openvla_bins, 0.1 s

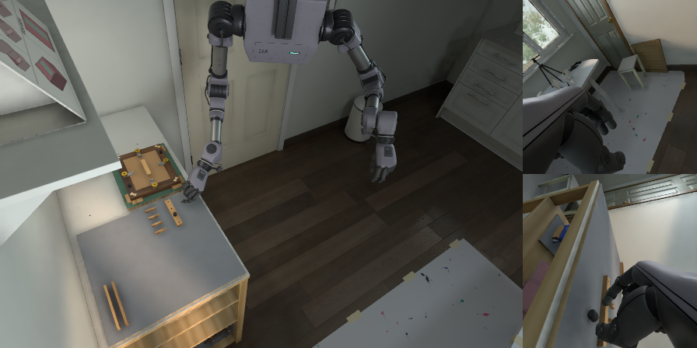R -316 96 1375, -71 63 31, 19 61 -77, 13, tips 15 27 124, 22 66 126, 5 43 74, -11 40 66, -27 38 60. L 458 3 1326, -9 68 73, -4 -73 68, 34, tips 15 -23 124, 23 -71 125, 5 -71 125, -11 -40 66, -27 -38 60. Base. Camera 1142, 8 -67 -73

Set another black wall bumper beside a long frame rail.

126 131 130 128 128 128 34 128 128 128 128 128 128 128 128 128 128 128 128 128 128 128 128 128 128 128 128 128 90 128 128 128 128 128 128 128 128 128 128 128 128 128 128 128 128 128 128
